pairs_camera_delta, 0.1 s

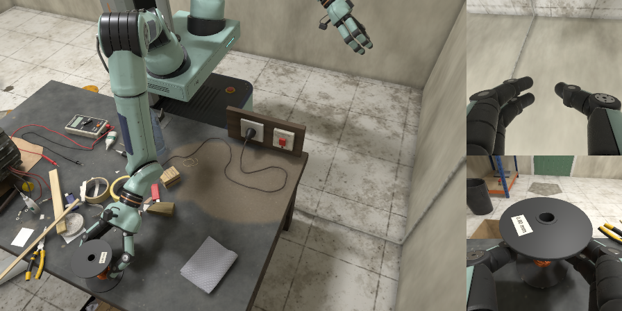R -357 294 903, -40 91 -11, -87 -34 34, 62, tips 0 -43 176, 15 41 178, -15 42 178. L 449 -379 1144, 64 76 6, 48 -46 75, 34, tips 0 29 177, 15 -27 178, -15 -28 178. Camera 1305, -4 -66 -75

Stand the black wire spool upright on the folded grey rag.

R: position x=+0 y=+0 z=+0 grip=-9 thumb thumb_x=+0 thumb_y=+5 thumb_z=+1 index index_x=+0 index_y=-4 index_z=+0 middle middle_x=+0 middle_y=-5 middle_z=+1 | L: position x=+0 y=+0 z=+0 grip=-1 thumb thumb_x=+0 thumb_y=+1 thumb_z=+0 index index_x=+0 index_y=-1 index_z=+0 middle middle_x=+0 middle_y=+0 middle_z=+0
